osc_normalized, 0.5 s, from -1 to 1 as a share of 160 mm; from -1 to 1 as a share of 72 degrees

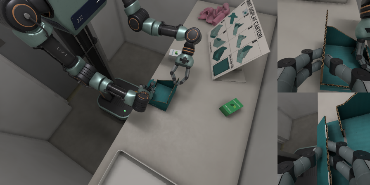R 414 -48 24, -23 69 -69, 95 0 -31, 0, tips 0 -10 145, 12 9 146, -12 3 143. L 570 -5 143, 5 -77 -64, -100 -5 -1, 0, tips 0 6 145, 12 -7 146, -12 -8 146. Base. Camera 633 -402 796, -29 35 -89, 87 48 -10

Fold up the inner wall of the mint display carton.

[0.003, 0.000, -0.018, 0.000, 0.000, 0.000, 1.00, 0.000, 0.000, 0.000, 0.000, 0.000, 0.000, 0.000, 0.000, 0.000, -0.002, 0.000, 0.001, 0.000, 0.000, 0.000, 1.00, 0.000, 0.000, 0.000, 0.000, 0.000, 0.000, 0.000, 0.000, 0.000, 0.000, 0.000, 0.000]
